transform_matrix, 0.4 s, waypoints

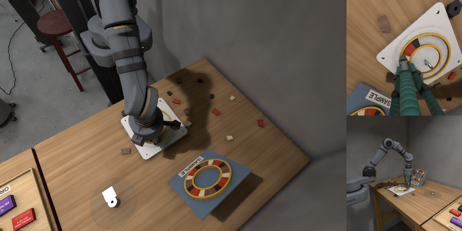R 556 -84 39, -3 2 -100, -100 -6 3, 26. Base. Camera 785 -159 681, -37 28 -89, 57 82 2
matrix: 0.062 -0.997 -0.035 0.556 -0.998 -0.063 0.024 -0.084 -0.026 0.033 -0.999 0.039; gripper: 0.026
base: 0.000 0.000 0.000

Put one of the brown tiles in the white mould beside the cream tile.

matrix: 0.041 -0.999 -0.015 0.555 -0.999 -0.041 0.012 -0.085 -0.012 0.014 -1.000 0.038; gripper: 0.022
